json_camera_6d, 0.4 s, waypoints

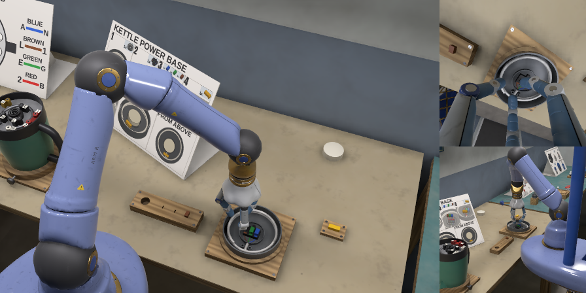R 50 169 1234, 0 67 74, 93 28 -24, 30, tips 0 -23 146, 20 11 146, -20 12 146. Base. Camera 1117, 1 -67 -74
{"arm": {"position": [0.050, 0.169, 1.234], "rotation": [0.367, -0.690, 0.624, 0.930, 0.275, -0.243], "gripper": 0.030, "thumb": [0.000, -0.023, 0.146], "index": [0.020, 0.011, 0.146], "middle": [-0.020, 0.012, 0.146]}, "base": [0.000, 0.000, 0.000]}

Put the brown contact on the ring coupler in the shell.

{"arm": {"position": [-0.090, 0.144, 1.273], "rotation": [0.367, -0.689, 0.625, 0.930, 0.277, -0.241], "gripper": 0.030, "thumb": [0.000, -0.023, 0.146], "index": [0.021, 0.012, 0.146], "middle": [-0.020, 0.012, 0.147]}, "base": [0.000, 0.000, 0.000]}
